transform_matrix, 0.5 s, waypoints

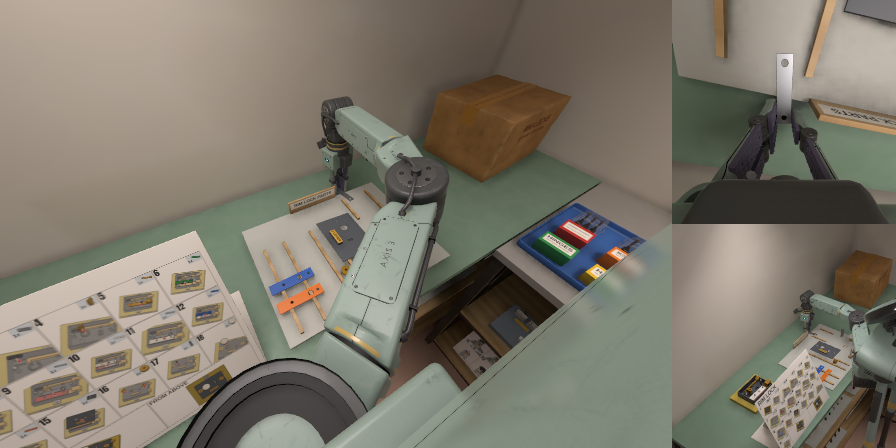R 776 -364 24, 0 0 -100, -21 98 0, 17. Base. Head -30 48. Camera 224 -39 543, 58 -34 -74, -50 -87 0
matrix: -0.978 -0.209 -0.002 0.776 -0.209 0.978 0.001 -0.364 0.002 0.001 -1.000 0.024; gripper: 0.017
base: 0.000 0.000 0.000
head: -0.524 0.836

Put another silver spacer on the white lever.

matrix: -0.976 -0.217 0.000 0.765 -0.217 0.976 0.000 -0.358 0.000 0.000 -1.000 0.087; gripper: 0.012
